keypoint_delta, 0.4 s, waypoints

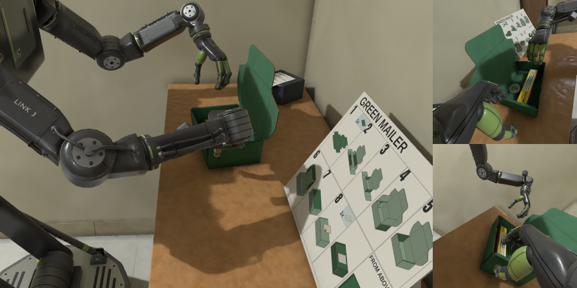R 7 541 885, -5 93 37, -12 -37 92, 46, tips 15 16 124, 21 77 125, 4 77 125, -13 78 122, -28 79 109. L -18 492 1161, -15 94 -29, -85 3 53, 62, tips 15 -8 125, 21 -85 126, 4 -86 125, -12 -86 121, -28 -89 109. Base. Camera 1422, 1 52 85, 100 -2 0

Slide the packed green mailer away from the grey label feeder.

R499514500502502497501498505t500500500i500501500m500500500l500500500 L494500524497493482497498499t500500500i500499500m500500500l500500500 B500500500
